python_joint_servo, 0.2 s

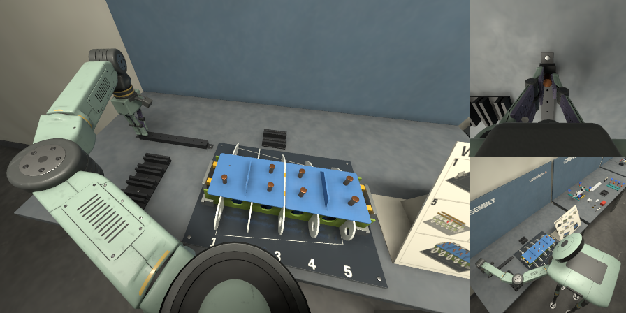R joints -63 98 86 59 84 97 105, 773 358 33, 0 0 -100, 98 -20 0, 13. Torso joints 605. Base. Head 0 49. Camera 234 0 482, 66 0 -75, 0 -100 0
arm.servo_j([-1.099, 1.719, 1.509, 1.025, 1.473, 1.699, 1.836])
arm.gripper.move(0.013)
torso.move(0.605)
base.move(0.000, 0.000, 0.000)
head.move(-0.002, 0.849)

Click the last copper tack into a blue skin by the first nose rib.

arm.servo_j([-1.097, 1.726, 1.505, 1.020, 1.470, 1.706, 1.838])
arm.gripper.move(0.000)
